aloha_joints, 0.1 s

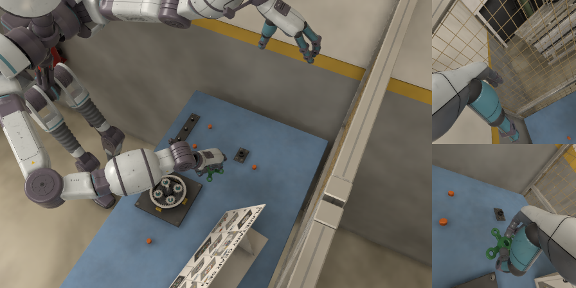R joints 95 30 -81 86 79 -51 -7, 794 32 67, 2 1 -100, 49 87 1, 15, tips 24 33 133, 26 82 135, 9 55 80. L joints 127 8 -35 42 22 -100 15, 952 189 669, 7 17 -98, -98 -15 -10, 119, tips 21 14 152, 30 -130 154, 6 -130 154. Torso joints 484. Camera 1253 -597 1458, -31 45 -84, 83 56 -1
[2.209, 0.140, -0.609, 0.734, 0.379, -1.750, 0.264, 1.00, 0.021, 0.014, 0.152, 0.030, -0.130, 0.154, 0.006, -0.130, 0.154, 1.656, 0.530, -1.413, 1.509, 1.375, -0.896, -0.124, 0.13, 0.024, 0.033, 0.133, 0.026, 0.082, 0.135, 0.009, 0.055, 0.080, 0.484]

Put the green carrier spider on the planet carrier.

[2.210, 0.140, -0.609, 0.732, 0.379, -1.749, 0.263, 1.00, 0.021, 0.014, 0.152, 0.030, -0.130, 0.154, 0.006, -0.130, 0.154, 1.659, 0.626, -1.383, 1.580, 1.502, -0.943, -0.286, 0.00, 0.024, 0.037, 0.131, 0.027, 0.075, 0.133, 0.009, 0.055, 0.080, 0.484]
